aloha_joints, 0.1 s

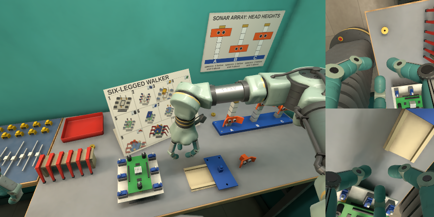R joints 96 39 -104 114 -119 95 52, 447 -169 117, 0 -1 -100, -100 10 0, 30, tips 0 -23 147, 20 11 146, -20 12 147. L joints 88 65 -69 134 -125 131 42, 344 293 225, 0 0 -100, 94 33 0, 26, tips 0 20 146, 18 -11 147, -18 -10 147. Torso joints 358. Base. Head -13 38. Camera 110 -20 605, 76 -18 -62, -23 -97 0
[1.541, 1.130, -1.208, 2.331, -2.183, 2.294, 0.726, 0.18, 0.000, 0.020, 0.146, 0.018, -0.011, 0.147, -0.018, -0.010, 0.147, 1.678, 0.680, -1.808, 1.996, -2.070, 1.661, 0.904, 0.21, 0.000, -0.023, 0.147, 0.020, 0.011, 0.146, -0.020, 0.012, 0.147, 0.358, 0.000, 0.000, 0.000, -0.231, 0.663]

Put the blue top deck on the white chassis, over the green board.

[1.542, 1.130, -1.208, 2.331, -2.183, 2.295, 0.726, 0.18, 0.000, 0.020, 0.146, 0.018, -0.011, 0.147, -0.017, -0.010, 0.147, 1.689, 0.897, -1.866, 2.097, -2.102, 1.630, 0.761, 0.21, 0.000, -0.023, 0.147, 0.019, 0.011, 0.147, -0.021, 0.012, 0.146, 0.358, 0.000, 0.000, 0.000, -0.233, 0.663]
